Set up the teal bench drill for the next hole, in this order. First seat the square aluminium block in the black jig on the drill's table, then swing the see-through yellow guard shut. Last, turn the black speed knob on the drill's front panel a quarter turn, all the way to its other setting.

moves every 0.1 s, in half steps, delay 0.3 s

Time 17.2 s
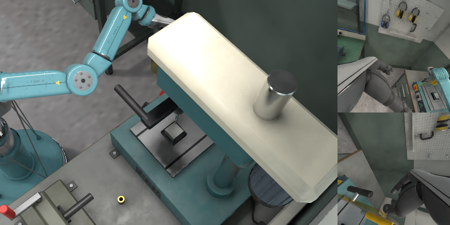C562 R516759446533574441584505554019t515523625i515570626m506544574e450745399 L410697506549555432439466428096t515512623i521394624m504394625e326715543

R465502433496498498500t500499500
R475500428496496498500
R483500426496496500500
R493500426496496498500
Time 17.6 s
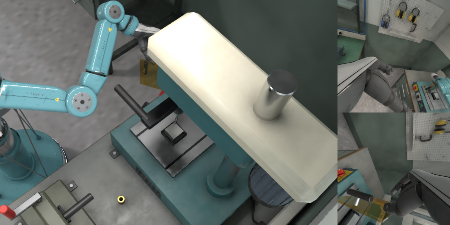C562 R506759435537571441582504556016t515525624i515569626m506544574e449751384 L410697506549555432439466428096t515512623i521394624m504394625e326715543

R503500428496496498500
R511500434t500498500
R517500442498498498500e491480438
R515502456498498498500
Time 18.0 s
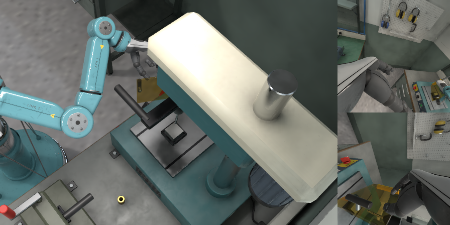C562 R503759419541569440580504559017t515525624i515569626m506544574e448751368 L410697506549555432439466428096t515512623i521394624m504394625e326715543

R510500470498498498500
R506500486
Rt500501500
hold
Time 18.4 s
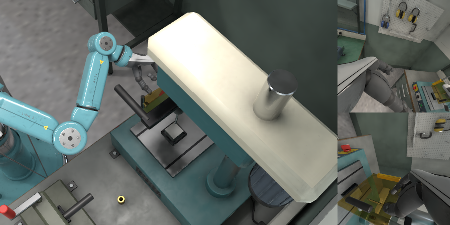C562 R506759409543568440579504561018t515523624i515569626m506544574e446748358 L410697506549555432439466428096t515512623i521394624m504394625e326715543

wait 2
Ri500501499
R496498506
R488492516
R473490536498498504500
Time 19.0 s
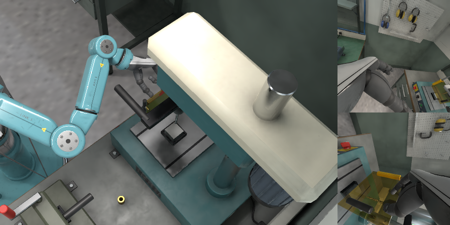C562 R507759408543567440579504561017t515524624i515569625m506544574e446748357 L410697506549555432439466428096t515512623i521394624m504394625e326715543

R463496555494496508500
R467522563490494514500i500500501
R485560556486494518500
R503588546482494520500
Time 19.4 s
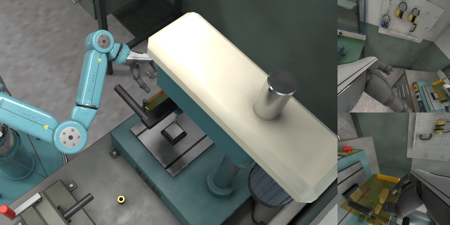C562 R502758414542567439578507562018t515524624i515570625m506544574e448749364 L410697506549555432439466428096t515512623i521394624m504394625e326715543

R513600540480492520500
R515602540478492520500
R511600544474494522500
R503598550474494522500
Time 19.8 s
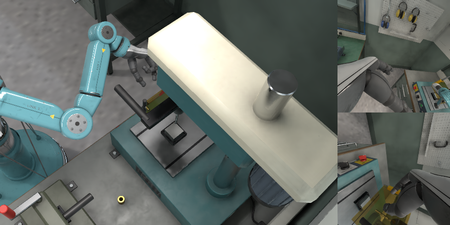C562 R501773424536565433573525563018t515524624i515570626m506544574e447754376 L410697506549555432439466428096t515512623i521394624m504394625e326715543

R497598552474494520500
R489598552476494518500
R481596550478494518500
R477598544480494516500
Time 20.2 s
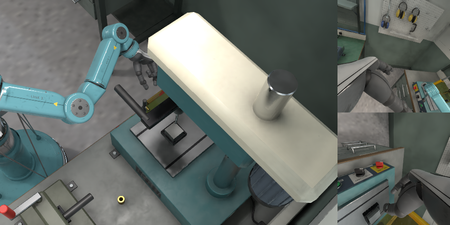C562 R502794434529556422565548559018t515524624i515570626m506544574e445758392 L410697506549555432439466428096t515512623i521394624m504394625e326715543

R475600536482496514500
R480596518484496512500
R488586492488498510500
R498566472492498506500
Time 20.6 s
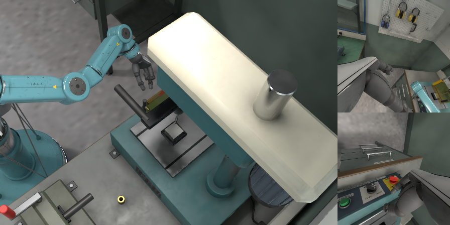C562 R498814442526546415557564551018t515524624i515570626m506544574e438760411 L410697506549555432439466428096t515512623i521394624m504394625e326715543

R505544462496498504500
R511526462
R511518464
R506512474
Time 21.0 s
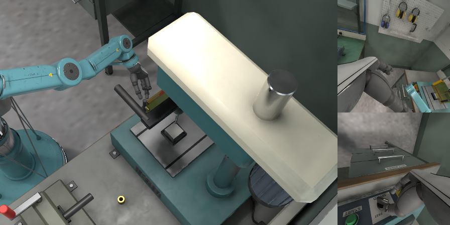C562 R496828438524540412553571547018t515524624i515570626m506544574e433761418 L410697506549555432439466428096t515512623i521394624m504394625e326715543

R504506488
hold
hold
hold
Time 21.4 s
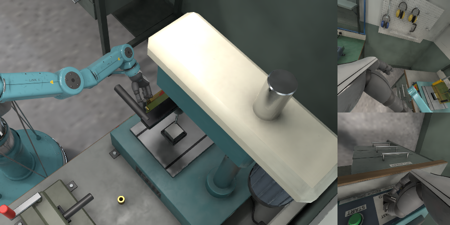C562 R498830433524541412553571547018t515524624i515570626m506544574e434764413 L410697506549555432439466428096t515512623i521394624m504394625e326715543

Rt500502500i500496500
Rt500504500i500494500
Rt500504500i500494499
Rt500504500i500494499
Rt500504500i500495500
Rt500504500
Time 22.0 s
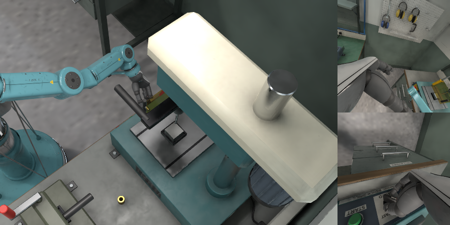C562 R498830433524541412553571547013t515527624i516566626m506544574e434763413 L410697506549555432439466428096t515512623i521394624m504394625e326715543

Rt499504500i500496500
Rt500504500i501495500
Rt500504500i501495500
Rt500499500i501495500
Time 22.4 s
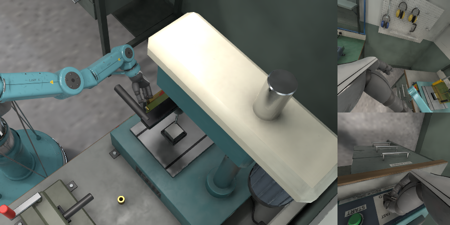C562 R498830433524541412553571547006t516531624i516560626m506544574e434763413 L410697506549555432439466428096t515512623i521394624m504394625e326715543

Rt500504499i500495499
Rt501515495i502485494m500500498
Rt503526490i505477488m500500497
Rt503528488i505474486m500500497
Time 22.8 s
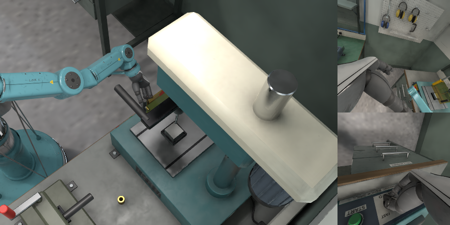C562 R498830433524541412553571547002t515533624i516555626m506544574e434763413 L410697506549555432439466428096t515512623i521394624m504394625e326715543

R500500500502500498500t503528488i505474486m500500497
R498498500508500492500i505474487m500500497
R498498498514500484500m500500497
R498498498520500476500m500500497
R496498498524500472500e507522428
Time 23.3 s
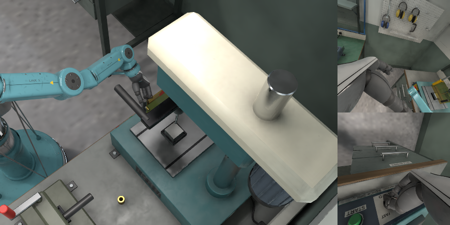C562 R498830433525541412554569548000t515535624i517554625m506544570e434764413 L410697506549555432439466428096t515512623i521394624m504394625e326715543

R498498498526500470500i505473486m500500497
R498498498526500470500
R498498498527500468500t506526489m500500497
R498498498527500468500
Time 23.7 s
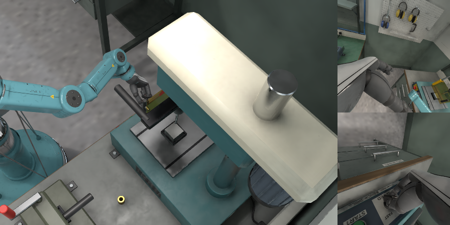C562 R498830433534550421565548559000t513536623i517555625m506544566e436770396 L410697506549555432439466428096t515512623i521394624m504394625e326715543

R498498498526500470500
R498498496528500470500
R498498496526500470500
R498498496526500470500t508526489m500501499
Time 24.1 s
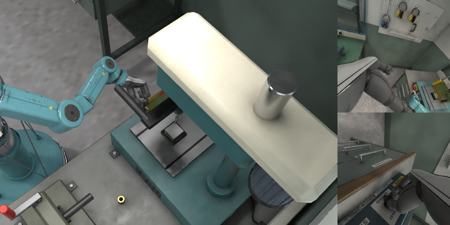C562 R498830432544555430572524565000t512536623i517555625m506544564e435773388 L410697506549555432439466428096t515512623i521394624m504394625e326715543

R498500498526500470500
R498500498527500468500
R496502496527500468500
R496502496526500470500
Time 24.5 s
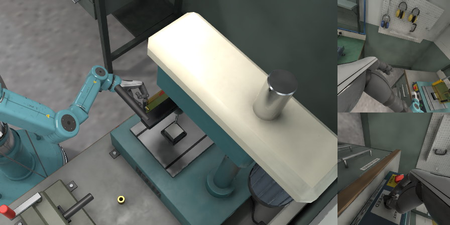C562 R497830432558558442575492566000t513536623i517555625m506545563e431776379 L410697506549555432439466428096t515512623i521394624m504394625e326715543

R496502498524500470500e488510494
R498502498524500470500
R498502498526500470500
R498502498526500470500
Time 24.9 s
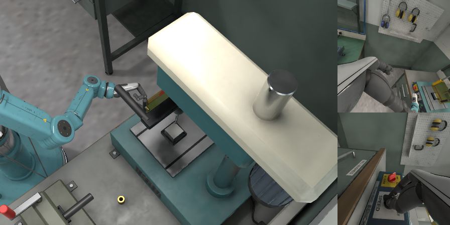C562 R497830432570553453570463562000t514536623i516555625m506545563e428779377 L410697506549555432439466428096t515512623i521394624m504394625e326715543

R498504498527500468500
R498504498526500470500
R498504498524498474500
R498502498518500478500
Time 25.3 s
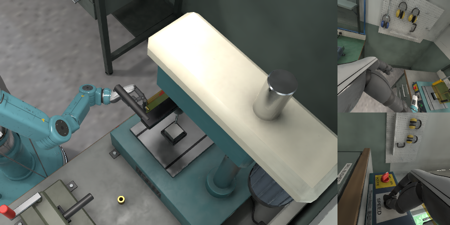C562 R497830432581545462559438552000t514536624i516555625m506545563e424782379 L410697506549555432439466428096t515512623i521394624m504394625e326715543

R498502500510500488500
R500502500504500496500
hold
hold
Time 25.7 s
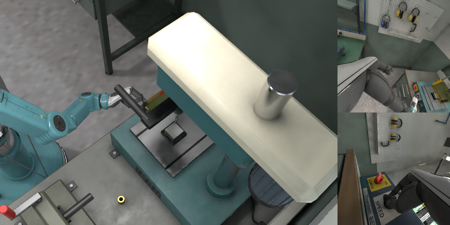C562 R497830432587537468548424544000t515536624i516555625m506545563e421784383 L410697506549555432439466428096t515512623i521394624m504394625e326715543

hold
Rt504514495i503486494
Rt501500500i500499500
Rt500499500i499501500
Rt500498500i499501500
Rt500498500i500501500
Rt500498500i500502500
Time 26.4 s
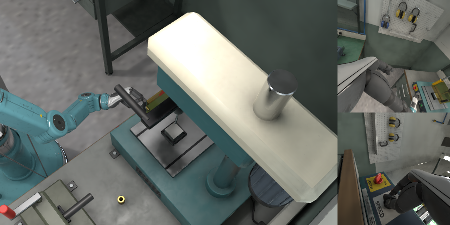C562 R497830432588537468548423543002t515534624i516557626m506545563e421784384 L410697506549555432439466428096t515512623i521394624m504394625e326715543

Rt500492500i499510499m500499504
Ri499512499
Rt501495500i499508499m500499507
Ri500503500m500500505
R494496502m500501504
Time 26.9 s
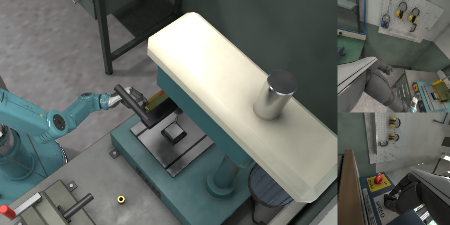C562 R497830432587537468548423543007t514531624i516561626m506545564e421784384 L410697506549555432439466428096t515512623i521394624m504394625e326715543

R482492508m500500502
R468486513m500500502
R458480521m500500502
R451472531m500500502
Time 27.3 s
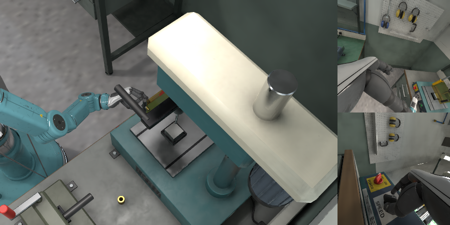C562 R496830432587537468548423543016t515526624i515569625m506544571e421785383 L410697506549555432439466428096t515512623i521394624m504394625e326715543

R447464547
R445460555m500500501e494502520
R445458557m500500501
R455464549
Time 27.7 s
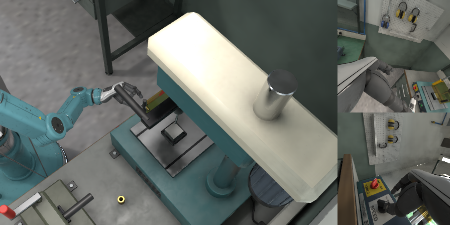C562 R487825438587537468548423543016t515526624i515569625m507544573e419786382 L410697506549555432439466428096t515512623i521394624m504394625e326715543

R467474537
R484484522
hold
R498500500
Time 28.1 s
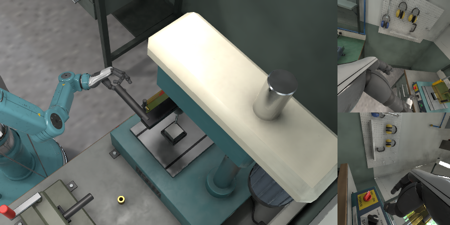C562 R477817449587537468548424543016t515526624i515569625m507544574e417786387 L410697506549555432439466428096t515512623i521394624m504394625e326715543

hold
R500500500
hold
hold
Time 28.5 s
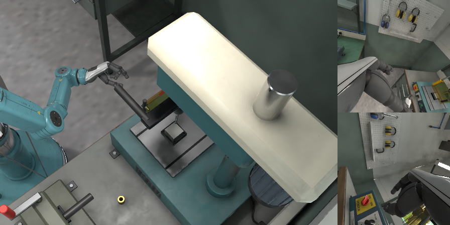C562 R475815450587537468548423543016t515526624i515569625m507544574e417787388 L410697506549555432439466428096t515512623i521394624m504394625e326715543

hold
hold
hold
hold
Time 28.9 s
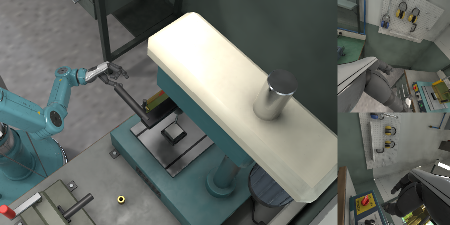C562 R475815451587537468548423543016t515526624i515569625m507544574e417786388 L410697506549555432439466428096t515512623i521394624m504394625e326715543

hold
hold
hold
hold
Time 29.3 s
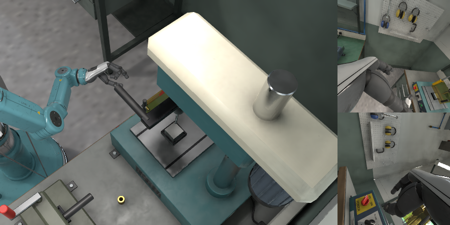C562 R475815451587537468548423543016t515526624i515569625m507544574e417786388 L410697506549555432439466428096t515512623i521394624m504394625e326715543

done
